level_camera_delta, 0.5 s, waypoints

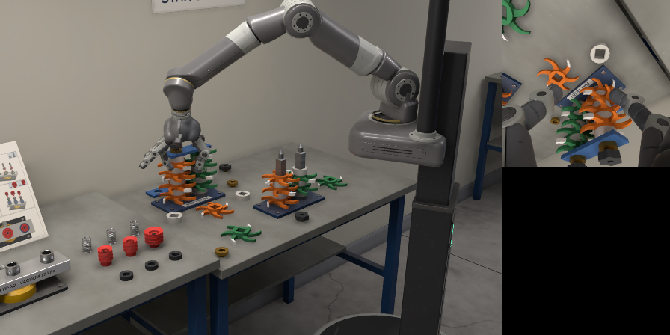R -207 703 1887, 0 98 20, -100 -2 8, 65, tips 0 -45 176, 30 124 157, 0 43 178, -30 122 159. Base. Camera 903, 0 35 94, 100 -1 0

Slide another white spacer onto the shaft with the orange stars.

R458639512513539498501t500499500i500500500m500500500r500503497 B500500500
